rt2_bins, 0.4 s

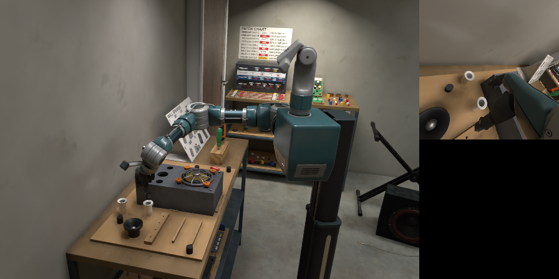R 612 -85 144, -2 -2 -100, 41 -91 1, 90, tips 15 -6 125, 23 99 125, 6 100 125, -10 40 66, -21 39 60. Base. Camera 469 1100 836, -9 -92 -37, -100 8 2

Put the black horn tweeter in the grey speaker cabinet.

0 149 190 110 130 126 146 17 128 128 128 128 128 128 128 128 128 128 128 128 128 128 128 128 128 128
